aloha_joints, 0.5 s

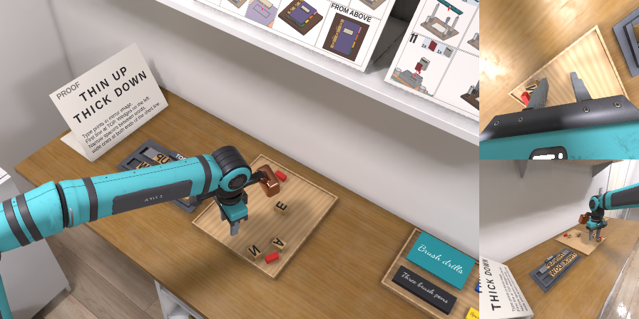R joints 30 5 99 0 76 0, 616 -323 77, 0 1 -100, 50 86 1, 44. Base. Camera 13 -717 1137, 57 34 -75, 52 -85 1
[0.530, 0.085, 1.723, 0.008, 1.331, -0.005, 0.40, 0.000, 0.000, 0.000]

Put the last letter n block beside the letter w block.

[0.641, 0.143, 1.691, 0.000, 1.305, -0.273, 0.40, 0.000, 0.000, 0.000]
